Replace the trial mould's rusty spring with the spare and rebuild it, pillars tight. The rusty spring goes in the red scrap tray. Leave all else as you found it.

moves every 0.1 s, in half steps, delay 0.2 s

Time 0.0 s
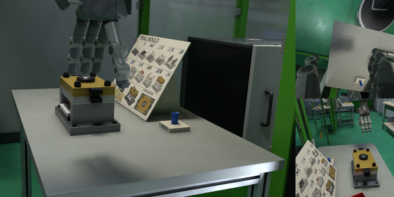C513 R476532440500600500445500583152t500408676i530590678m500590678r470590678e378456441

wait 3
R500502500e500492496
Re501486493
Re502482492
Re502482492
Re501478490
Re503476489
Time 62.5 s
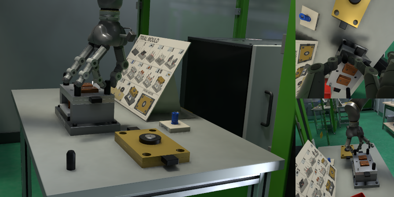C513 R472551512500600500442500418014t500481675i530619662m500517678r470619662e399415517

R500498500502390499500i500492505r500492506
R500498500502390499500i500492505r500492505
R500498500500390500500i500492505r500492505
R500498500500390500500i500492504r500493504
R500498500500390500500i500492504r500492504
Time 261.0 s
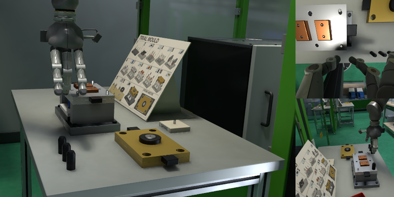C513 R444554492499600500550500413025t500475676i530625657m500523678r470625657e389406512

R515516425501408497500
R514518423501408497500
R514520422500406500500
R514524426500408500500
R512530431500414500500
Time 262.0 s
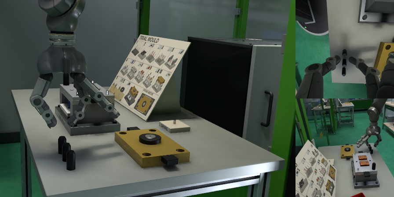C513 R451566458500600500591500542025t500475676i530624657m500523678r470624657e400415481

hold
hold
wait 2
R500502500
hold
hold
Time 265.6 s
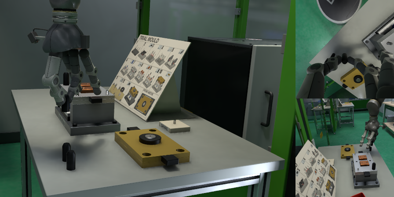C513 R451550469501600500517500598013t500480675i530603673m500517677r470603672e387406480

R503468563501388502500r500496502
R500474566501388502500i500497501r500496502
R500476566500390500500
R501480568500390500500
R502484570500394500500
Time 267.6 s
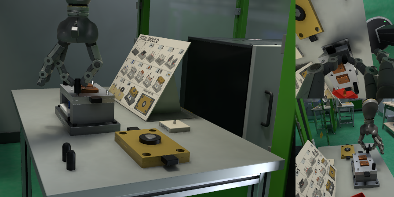C513 R451550502500600500400500495013t500480675i530595676m500517677r470596676e389409473

R499504503500566500500
R498504501500596500500
R501502502500608500500
R501502502500610500500
R501502502500610500500
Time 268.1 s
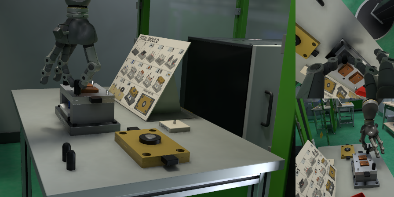C513 R451550503500600500420500560013t500480675i530595676m500517677r470596676e389407480

R500502500500610500500
R502502499500610500500
R502502499500610500500
R502502499498610501500
R502502499498610501500
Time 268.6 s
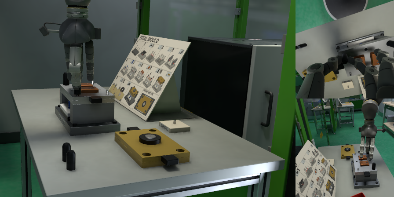C513 R451550503500600500523500597013t500481675i530595676m500517677r470596676e388405489

R502502499500610500500
R501502497500610500500
R501502497500610500500
R501502497498610501500
R501502497498610501500
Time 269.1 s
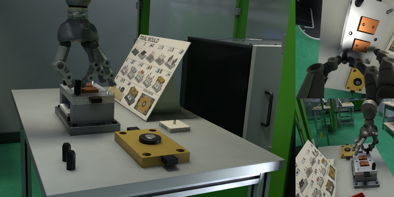C513 R451550503500600500596500528013t500480675i530595676m500517677r470596676e388405497

R501502497500610500500
R499502498500610500500e501502522
R499502498500610500500
R498502497500610500500
R499502498500608500500
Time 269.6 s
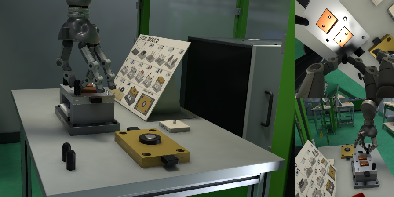C513 R451550503500600500572500431013t500480675i530595676m500517677r470596676e388405505

R497502499500608500500
R497502499501610502500
R497502499501610502500
R498502501500610500500
R498502501500608500500
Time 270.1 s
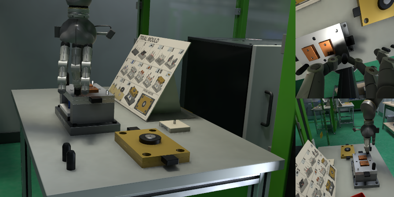C513 R452550503500600500475500403013t500480675i530595676m500517677r470596676e388406514

R498502501500608500500
R498502501500608500500
R499502503500608500500e501512538
R499502503500610500500
R499502503500610500500
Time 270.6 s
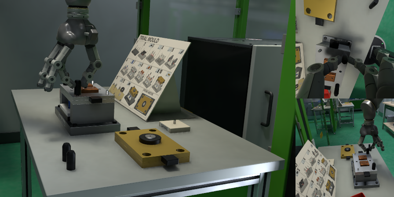C513 R451550502500600500404500473013t500480675i530595676m500517677r470596676e388409525

R501502502500608500500
R501500502500600500500
R502500503500562500500
R504502503500522500500
hold
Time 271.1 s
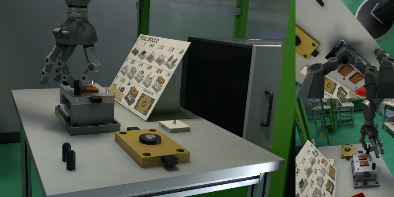C513 R451550503500600500413500550013t500480675i530595676m500517677r470596676e387414537

hold
R501502502500496500500t500513495m500480492r500499500
R501502502500494500500t500504499m500493498
R504502503500482500500t500499500m500501500r500501500
R502502503500464500500t500498500m500502500r500501500
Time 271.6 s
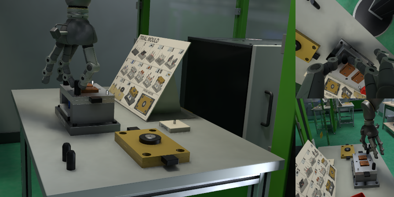C513 R451550503500600500414500550014t500480675i530595676m500518677r470595676e387414537

R501502502500432500500t500498500
R500500500500404500500
R500498500502392499500
R500498500502390499500
R500500500500392500500
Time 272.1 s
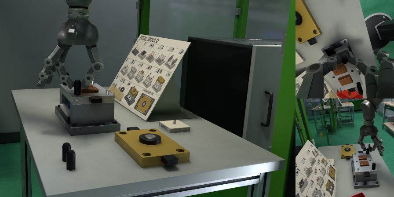C513 R451550503500600500404500472019t500478675i530595676m500520677r470596676e388410528

R501500502500392500500
R501498502500392500500
R500498500500392500500
R500500500500392500500
R500500500503392501500
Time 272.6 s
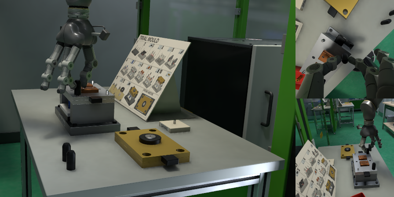C513 R451550503500600499467499406019t500478675i530595676m500520677r470596676e388407517

R500500500501392502500
R500500500500392500500
R500498500500392500500
R499498498500392500500
R500500500501394502500
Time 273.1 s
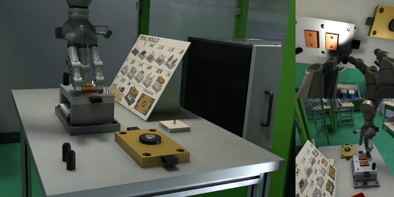C513 R451550503500600499565500424019t500478675i530595676m500520677r470596676e388405508

R500500500501394502500
R500500500500392500500
R499500498500392500500
R499500498500392500500
R500500500501392502500
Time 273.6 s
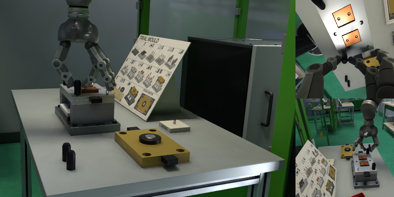C513 R451550503500600499598500519019t500477675i530595676m500520677r470596676e388405500

R500500500501392502500
R500500500500392500500e502504462
R500500500500392500500
R502500499500392500500
R502500499500392500500
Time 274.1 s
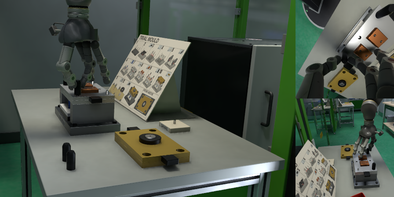C513 R451550503500600500533500595019t500477675i530595676m500520677r470596676e389405491

R500498500500392500500
R498500501500392500500
R500500500500392500500
R500500500501392502500
R500500500500392500500
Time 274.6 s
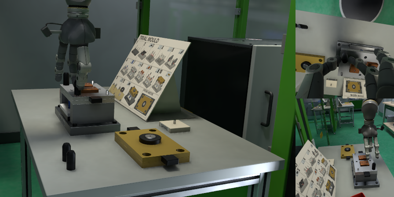C513 R451550503500600500427500568019t500477675i530595676m500520677r470596676e389407482

R500500500500392500500
R500500500500400500500
R502500499502440499500
R500500500500480500500
hold
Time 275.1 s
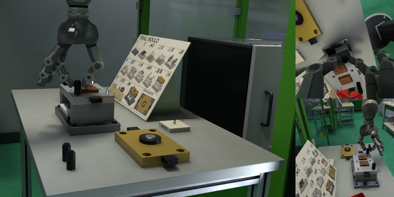C513 R451550503500600500400500496020t500477675i530595676m500520677r470596676e389409474

hold
Rt500503501i500529481m500501501r500528481
hold
R500500500500502500500t500504500
R500500500500506500500t500501500m500499500
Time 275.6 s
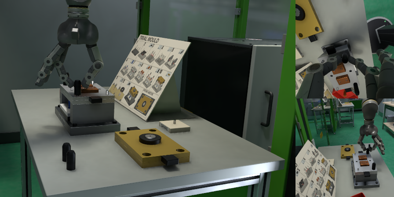C513 R451550503500600500400500494019t500479676i530616664m500521678r470616664e389409475

R500500500500518500500t500507497i500500501m500488496r500499501
R498500501500534500500t500513494i500495504m500477491r500492506
R498500501500566500500t500518492i500493506m500472487
R500500500500594500500i500492506r500492506
R500498500500606500500t500518492i500492506m500473488r500492505
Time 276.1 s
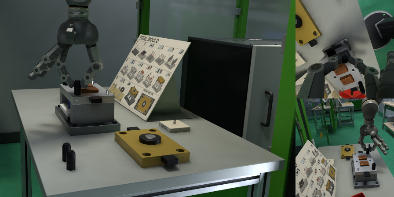C513 R451550503500600500403500525014t500481675i530619661m500518677r470617663e389408477

R500498500500608500500i500492506r500492505
R500500500500608500500i500492505r500492505
R500498500500608500500i500492505r500492505
R498498501500608500500i500492505r500493504
R501500502499608498500i500492505r500492504
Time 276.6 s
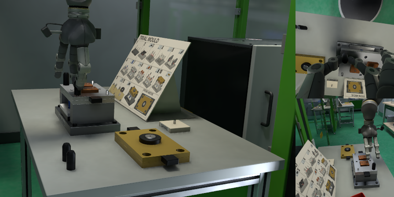C513 R451550503500600500472500596014t500481675i530607670m500518677r470606670e389406486

R501498502499608498500i500492504r500493504
R501498502500608500500
R501500502500608500500i500496502r500495503
R501498502500608500500i500497501m500474488
R501498502500608500500
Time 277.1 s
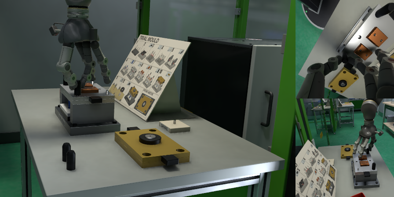C513 R451550503500600500570500572014t500481675i530597675m500518677r470597675e388405495

R501500502500608500500
R501500502500608500500
R503498501500608500500
R503500501498608501500
R503500501498608501500e500502525
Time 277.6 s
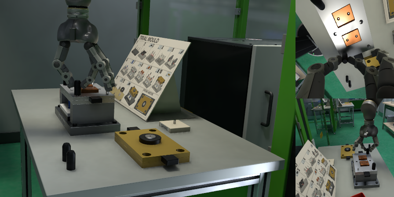C513 R451550503500600500594500465014t500481675i530595676m500518677r470594676e388405503

R503498501500608500500
R502500499500608500500
R502500499499608498500
R502500499499608498500
R502500499500608500500
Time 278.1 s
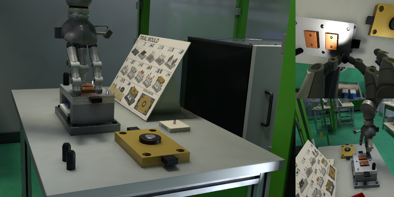C513 R451550503500600500526500404014t500481675i530595676m500518677r470594676e388406511

R502500499500608500500
R502500499500608500500
R502500499500608500500
R502500499500608500500
R500500500498608501500
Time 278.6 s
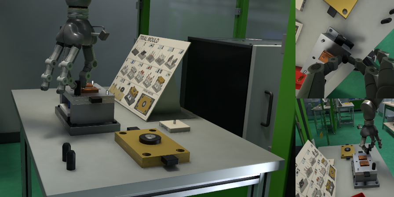C513 R451550503500600501429500429014t500481675i530595676m500518677r470594677e388408521

R500500500498608501500e500514541
R500500500500608500500
R499500498500608500500
R500500500500600500500
R500500500500560500500
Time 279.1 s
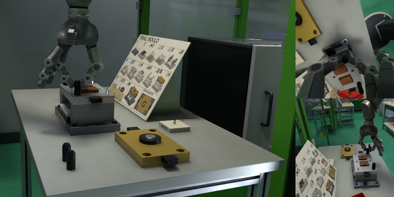C513 R451550503500600500406500535014t500481675i530595676m500518677r470594677e388412534

R500500500500520500500
hold
hold
Rt500514495m500480492
R500500500500496500500t500505499m500493498e498504508
R500500500500484500500t500499500m500501500
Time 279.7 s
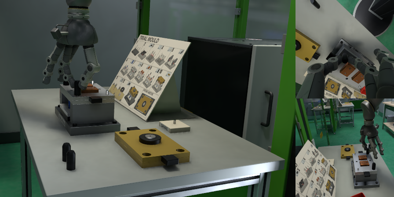C513 R451550503500600500414500551014t500481675i530595676m500518678r470594677e388414538

R500500500500464500500t500498500m500502500
R500500500500432500500t500498500m500502500
R499500498500406500500
R499500498500394500500
R500500500500392500500
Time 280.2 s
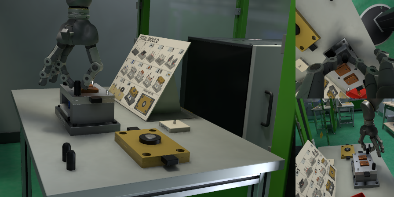C513 R451550503500600500400500493020t500478676i530595676m500521678r470594677e388412532

R501498502500392500500
R498498501500392500500t500500499
R498500501502392499500t500499500i500505497r500506497
R500500500502392499500
R500500500501394502500t500499500i500506497r500506497
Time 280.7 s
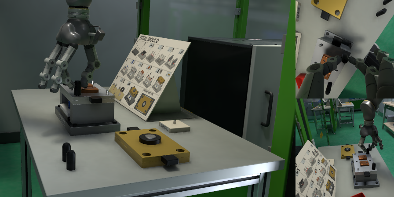C513 R451550503500600500457500410020t500478675i530597675m500521678r470597675e388408520

R500500500500394500500t500499500i500511494r500514492
R500498500500392500500t500498500i500514492m500501500r500518489
R499498498500392500500i500518489r500518488
R500500500500392500500i500515490r500513490
R500500500501392502500i500510492
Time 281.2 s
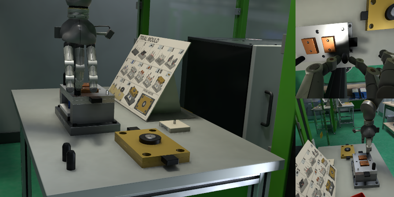C513 R451550503500600499557499418023t500476675i530617663m500522678r470618663e388406511

R500500500501392502500r500504496e504496461
R500500500500394500500i500503497r500502498
R499500498500392500500i500503497r500502498
R500500500500392500500i500503497
R500500500501392502500i500503497
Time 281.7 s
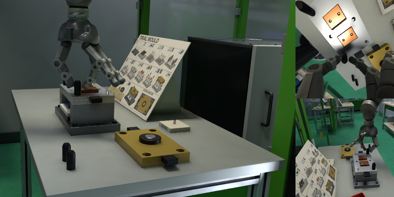C513 R451550503500600499600500498023t500476676i530621661m500522678r470624658e388405502

R500500500501394502500i500503497
R500500500500394500500i500503497
R500500500500392500500
R500500500500392500500i500506494
R499500498500392500500
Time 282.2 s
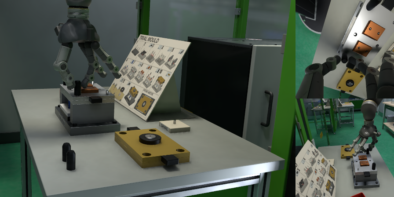C513 R451550503500600500542500591023t500476676i530618663m500522678r470625657e389405494

R500500500500392500500
R500500500500392500500
R500500500500394500500
R500500500500392500500
R500500500500392500500
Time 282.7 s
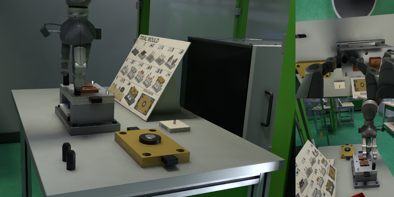C513 R451550503500600500451500587023t500476676i530619662m500522678r470625657e389406485

R500500500501392502500
R500500500501392502500
R502500499500400500500
R500500500500440500500
R500500500500480500500
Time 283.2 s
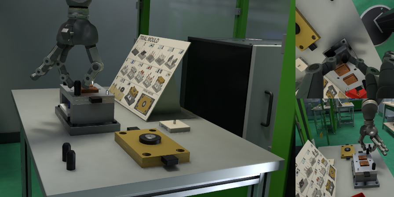C513 R451550503500600500400500498023t500476676i530619662m500522678r470625657e390409476

R500500500
hold
Rt500503500m500496500
R500500500500502500500t500504500m500495500
Rm500495500
R500500500500502500500t500504500m500500499
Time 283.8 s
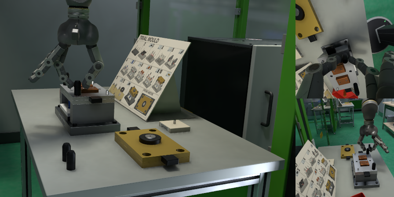C513 R451550503500600500400500495019t500478675i530619662m500520678r470625657e390409476

R500500500500504500500t500499500m500498499
R500500500500516500500t500506498i500504496m500488496r500497503
R500500500500536500500t500513495i500501500m500477491r500494505
R500500500500566500500t500518492i500497503m500471486r500493506
R501500502500594500500i500494505m500472487r500492506
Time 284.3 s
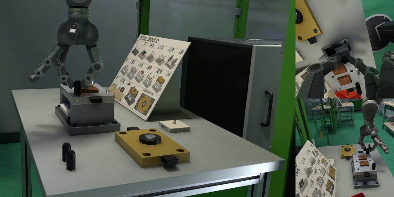C513 R451550503500600500400500510015t500480675i530618663m500518678r470622659e390408477

R501498502499606498500i500492506r500492506
R501498502499608498500t500517493i500493505r500492506
R501498502500608500500r500492505
R502498499500610500500i500499501r500492505
R502498499500608500500r500492505
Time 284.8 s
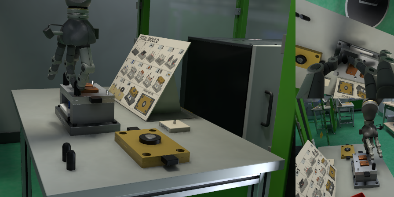C513 R451550503500600500453500588014t500480675i530607671m500517677r470610668e389406486

R501498502500608500500r500492505
R502498499500608500500r500492504
R502498499499608498500r500493503
R500498500497608499500e497498524
R500500500500608500500r500496502
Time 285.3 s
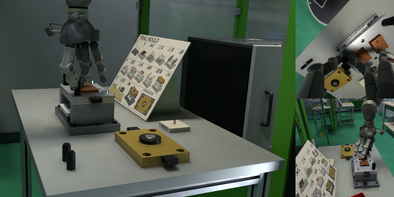C513 R451550503500600500554500584014t500480675i530608670m500517677r470598675e389405494

R502500499500608500500
R500498500500608500500
R500500500500608500500
R500500500500608500500
R500498500500608500500
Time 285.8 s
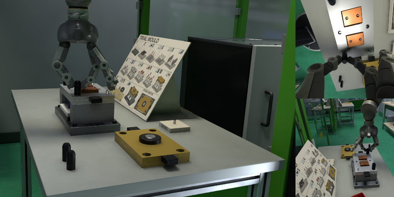C513 R451551503500600500600500496014t500480675i530608670m500517677r470594676e388405501

R500500500500608500500
R500500500500608500500
R500498500500606500500
R500500500500608500500
R500500500500608500500
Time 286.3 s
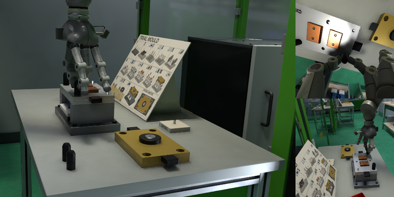C513 R451551503500600500536500407014t500480675i530608670m500517677r470594677e388406510

R500500500500608500500
R500500500500608500500
R500500500500608500500
R500500500500608500500
R501500502500608500500
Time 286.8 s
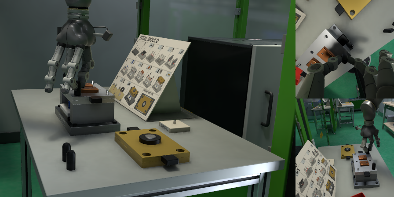C513 R451551503500600500437500422014t500480675i530608670m500517677r470594677e388408520

R501500502500608500500
R500500500500606500500e500514541
R500500500500608500500
R500500500500608500500
R501500502498600501500
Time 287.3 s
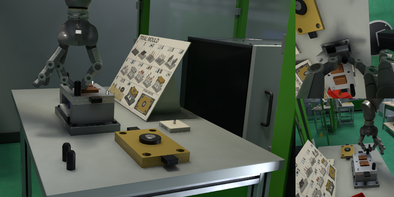C513 R451551503500600501400500506014t500480675i530608670m500517677r470594677e388412533

R501500502500560500500
R502500499500520500500
hold
hold
Rt500513495m500479492
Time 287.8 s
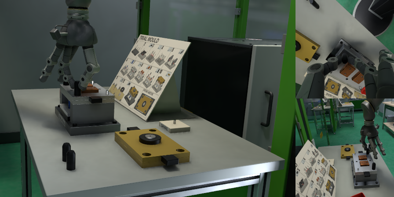C513 R451551503500600500415500552014t500480675i530608670m500517677r470594677e388416540

R500500500500494500500t500505499m500493498
R501500502500482500500t500499500m500501500
R501500502500464500500t500498500m500502500
R500500500500432500500t500498500m500502500
R500500500500404500500
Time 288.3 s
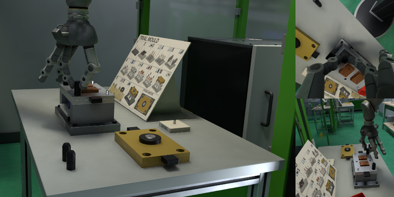C513 R451551503500600500408500539018t500479676i530608670m500519678r470594677e388415538

R499500498500392500500
R500500500502392499500
R500500500502392499500
R500498500500392500500i500501499r500502499
R500498500500392500500
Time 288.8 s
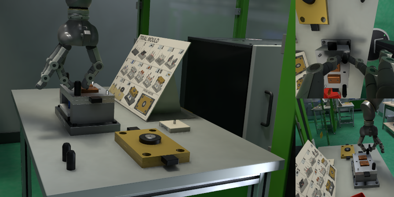C513 R451551503500600500423500436020t500478676i530608670m500521678r470594677e388409525

R500500500500392500500t500499500i500508494m500501500r500515492
R500500500500392500500
R500500500500392500500r500512494
R500500500501392502500t500499500i500507495r500512492
R500498500501392502500t500499500i500507494r500512491
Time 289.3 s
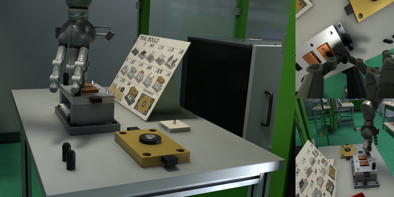C513 R451551503500600500518500402021t500477676i530615665m500521678r470610668e388406515

R500498500500394500500i500507494m500501500r500511491
R500500500500394500500t500499500i500505496r500508494
R500500500500392500500i500503497r500505496
R500500500501392502500
R499500498501392502500i500501499r500501499
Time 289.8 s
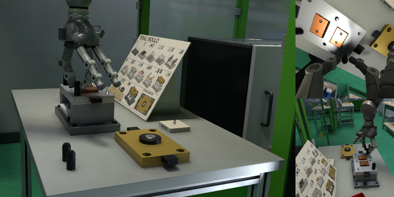C513 R452551503500600499590499457023t500476676i530624658m500522678r470624658e388405506

R499500498500392500500
R500500500500394500500
R500500500501394502500
R500500500501392502500
R500500500500392500500
